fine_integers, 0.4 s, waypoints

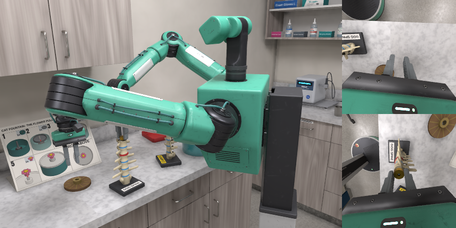R 518 35 246, -1 0 -100, 98 -17 -1, 25. L 609 248 212, -7 5 -100, 57 82 0, 22. Base. Camera -117 1036 679, 36 -89 -28, -93 -37 -3
51814,3549,24637,-23993,-20159,185,2482,60921,24834,21216,-9172,-29183,-403,2215,0,0,0

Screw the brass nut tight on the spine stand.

51823,3555,24681,-24628,-19525,165,1879,60964,24793,21219,-9068,-29190,-345,2215,-12,-21,-1
